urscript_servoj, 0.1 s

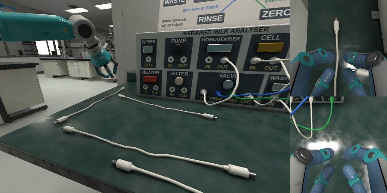R joints 80 102 -57 130 -95 70 9, 448 -368 230, 57 0 -82, -57 -71 -40, 22, tips 0 -18 123, 18 0 123, 0 18 123, -18 0 123. L joints 64 64 -50 87 -119 64 -9, 653 370 108, 62 -2 -79, 54 -72 44, 22, tips 0 18 123, 17 0 123, 0 -17 123, -17 0 123. Torso joints 339. Base. Head 19 19. Camera 166 30 191, 89 31 -33, 33 -95 0
servoj([1.4003, 1.7770, -1.0026, 2.2720, -1.6550, 1.2227, 0.1509]) # right
rq_move(210) # right
set_thumb([0.000, -0.018, 0.123]) # right
set_index([0.018, 0.000, 0.123]) # right
set_middle([0.000, 0.018, 0.123]) # right
set_ring([-0.018, 0.000, 0.123]) # right
servoj([1.1128, 1.1203, -0.8697, 1.5143, -2.0685, 1.1118, -0.1500]) # left
rq_move(211) # left
set_thumb([0.000, 0.018, 0.123]) # left
set_index([0.017, 0.000, 0.123]) # left
set_middle([0.000, -0.017, 0.123]) # left
set_ring([-0.017, 0.000, 0.123]) # left
set_torso([0.339])
set_base([0.000, 0.000, 0.0000])
set_head([0.3310, 0.3306])

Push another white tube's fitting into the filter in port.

rq_move(209) # right
servoj([1.1143, 1.0299, -0.8849, 1.3557, -2.1344, 0.9942, -0.1993]) # left
set_index([0.018, 0.000, 0.123]) # left
set_middle([0.000, -0.018, 0.123]) # left
set_ring([-0.018, 0.000, 0.123]) # left
